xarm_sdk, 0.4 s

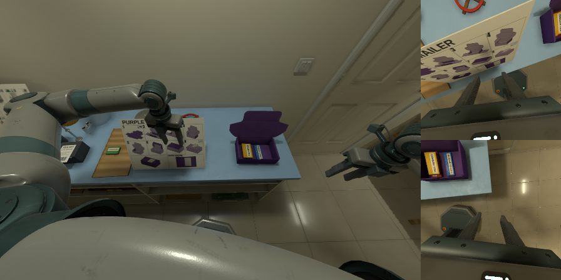R 435 -431 239, 7 0 -100, -1 -100 0, 56. L 449 255 242, 2 -1 -100, 2 -100 2, 64. Base. Head 12 54. Camera 127 14 766, 57 12 -81, 21 -98 0
right.set_servo_cartesian([435.4, -431.2, 239.0, -179.8, -3.9, -0.7])
right.set_gripper_position(373)
left.set_servo_cartesian([449.4, 254.8, 241.9, 179.1, -1.2, 1.0])
left.set_gripper_position(424)
base.move(0.0, 0.0, 0.0)
head.move(12.0, 53.9)

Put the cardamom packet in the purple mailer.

right.set_servo_cartesian([435.2, -430.8, 239.1, -180.0, -3.9, -0.6])
left.set_servo_cartesian([423.3, 374.8, 240.5, 178.9, -1.7, -6.4])
base.move(0.0, 0.1, 0.0)
head.move(11.8, 53.9)
